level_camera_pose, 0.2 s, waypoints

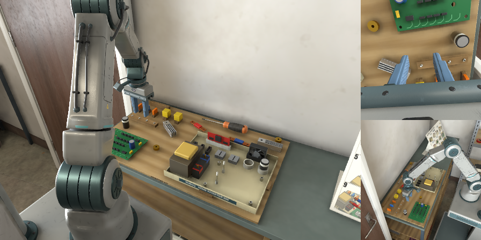R -168 583 894, 0 100 -1, -83 0 56, 41. Base. Camera 702, -1 57 82, 100 2 0
R458646473500600499417500556041 B500500500

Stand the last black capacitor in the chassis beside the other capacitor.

R447649480500600500418500557041
